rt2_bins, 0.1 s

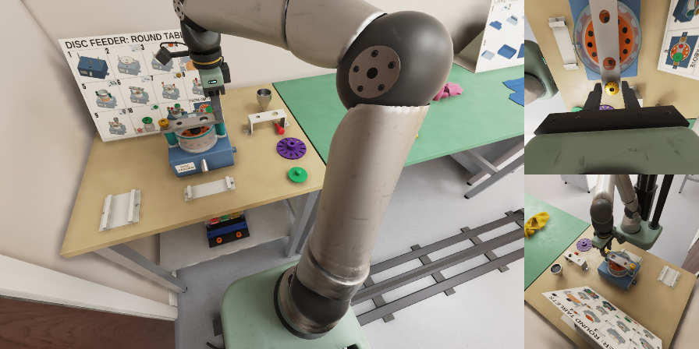R 494 107 161, 0 0 -100, 100 0 0, 36. Base. Camera 4 128 485, 59 -18 -79, -29 -96 0

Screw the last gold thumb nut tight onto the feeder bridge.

0 128 128 128 128 128 169 172 128 128 128
